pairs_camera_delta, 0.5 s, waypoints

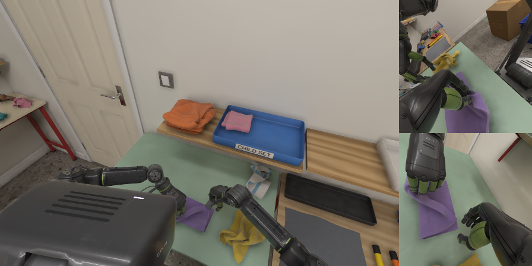R 71 323 869, -5 80 59, -39 -56 73, 25, tips 15 27 124, 21 67 125, 4 67 125, -13 67 122, -27 69 110. L -108 362 870, -5 79 61, -88 -32 36, 1, tips 14 -37 126, 21 -54 126, 4 -52 126, -13 -47 121, -27 -49 109. Base. Camera 923, 0 -75 -67

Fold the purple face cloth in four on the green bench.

R: position x=+0 y=+0 z=+0 thumb thumb_x=+0 thumb_y=+0 thumb_z=+0 index index_x=+0 index_y=+0 index_z=+0 middle middle_x=+0 middle_y=+1 middle_z=+0 ring ring_x=+0 ring_y=+0 ring_z=+0 little little_x=+0 little_y=+0 little_z=+0 | L: position x=-3 y=-2 z=+9 rotation rx=-0.3 ry=-0.2 rz=+0.3 grip=-1 thumb thumb_x=+3 thumb_y=-26 thumb_z=-10 index index_x=-2 index_y=+15 index_z=-6 middle middle_x=+0 middle_y=+6 middle_z=-3 ring ring_x=+0 ring_y=+0 ring_z=+0 little little_x=+0 little_y=+0 little_z=+0 | base forward=+0 left=+0 turn_left=+0.0
